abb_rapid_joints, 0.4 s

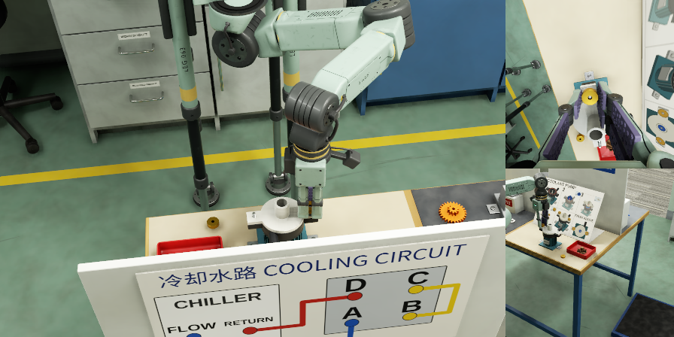R joints -60 108 77 100 69 99 -119, 704 54 120, 0 0 -100, 97 -25 0, 24. Torso joints 555. Camera 1504 -140 1115, -67 8 -73, 17 98 -5
MoveAbsJ [-59.7,108.4,76.6,99.9,69.5,99.4,-119.4], vmax, fine, tool0;
g_MoveTo 23.7;
Set_torso [554.9];

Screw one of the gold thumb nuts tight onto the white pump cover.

MoveAbsJ [-59.1,105.8,74.5,100.0,71.5,101.8,-71.0], vmax, fine, tool0;
g_MoveTo 13.7;
